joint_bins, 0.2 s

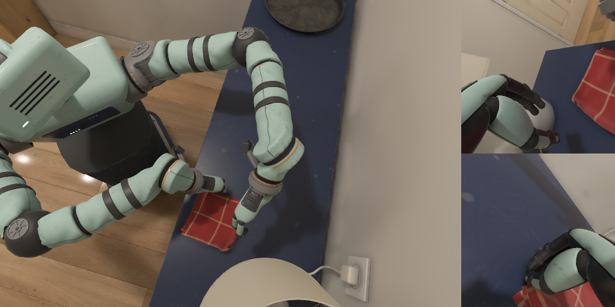R joints 126 14 -77 79 96 -72 63, 506 235 811, -2 -3 -100, 57 82 -3, 0, tips 12 34 103, 17 45 104, 4 46 103. L joints -44 132 84 83 148 -67 -29, 636 261 947, 28 3 -96, -38 92 -8, 34, tips 13 -16 105, 18 -63 105, 4 -63 105. Torso joints 54. Camera 645 183 1525, -27 20 -94, 50 87 4

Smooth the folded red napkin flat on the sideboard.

131 129 130 127 133 125 127 14 128 128 128 128 128 128 128 128 128 128 128 128 129 128 128 129 107 128 128 128 128 128 128 128 128 128 128
